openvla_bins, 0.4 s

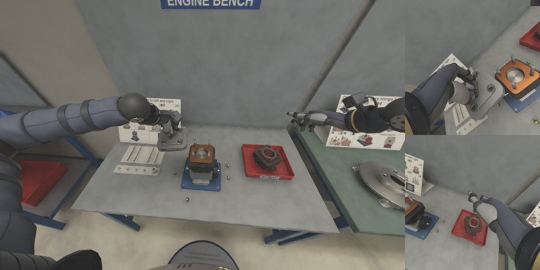R 324 2 463, -38 62 68, 8 -71 70, 0, tips 64 96 80, 23 80 105, 5 84 111, -13 78 106, -31 68 91. L -122 -5 544, 2 69 72, -26 70 -66, 12, tips 16 -34 124, 24 -59 124, 4 -62 124, -10 -43 56, -22 -42 51. Base. Head 5 46. Camera 702, 0 -70 -72

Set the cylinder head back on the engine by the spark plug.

128 128 128 128 128 128 0 128 128 128 128 128 128 128 128 128 128 128 128 128 128 128 183 120 108 128 133 134 0 128 128 128 128 127 128 128 128 128 128 128 128 128 128 128 128 128 128 128 128
